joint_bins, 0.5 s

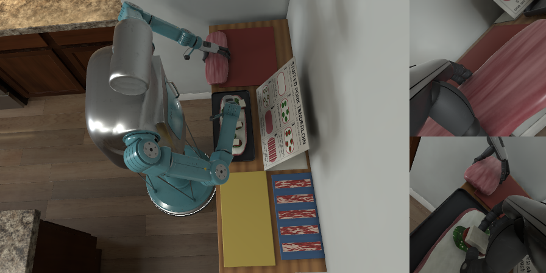R joints 46 10 -79 86 54 -52 -16, 345 96 909, 0 0 -100, 9 100 0, 17, tips 17 24 107, 17 68 108, 7 45 63. L joints -31 58 -8 96 -5 -1 57, 332 430 862, 27 -6 -96, -95 16 -28, 96, tips 16 21 118, 22 -111 121, 2 -106 122. Torso joints 452. Base. Camera 288 -636 2367, -4 39 -92, 99 -11 -9

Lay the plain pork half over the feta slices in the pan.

130 117 124 103 149 134 93 5 128 128 128 128 128 128 128 128 128 128 128 128 128 128 128 128 255 128 128 128 128 128 128 128 128 128 128 128 128 128
